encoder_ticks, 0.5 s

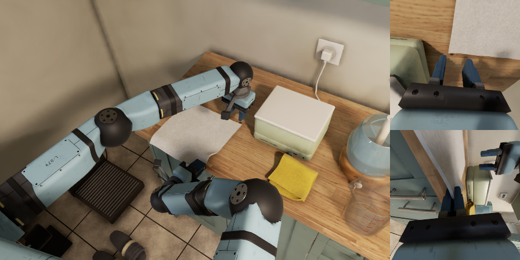R joints 96 -14 -134 87 -156 87 44, 621 110 869, 98 -5 -21, 21 -1 98, 3. L joints 88 -2 -97 26 92 -87 25, 830 92 936, 0 6 -100, 6 100 6, 36. Torso joints 239. Camera 186 -287 1775, 47 42 -77, 57 -82 -10
3135,1890,528,3037,276,3037,2554,3,3053,2027,942,2349,3098,1060,2335,36,239

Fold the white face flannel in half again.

3135,1890,528,3036,275,3037,2554,0,3035,2023,942,2341,3086,1077,2331,36,239
